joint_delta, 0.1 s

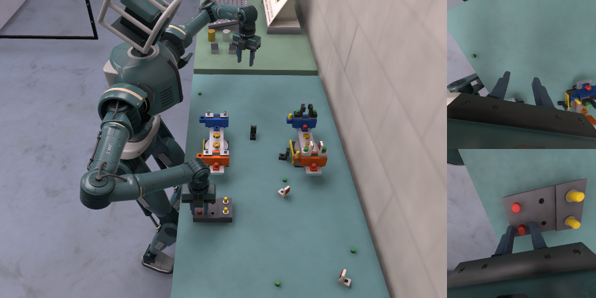R joints 98 82 -114 127 -99 77 -59, 327 -337 39, -1 0 -100, 97 26 -1, 32. L joints 99 79 -75 123 -76 108 -60, 336 338 228, 1 0 -100, 96 -28 1, 47. Torso joints 405. Base. Camera 581 -1073 1110, -16 69 -70, 97 24 2

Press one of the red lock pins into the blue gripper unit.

B500500500
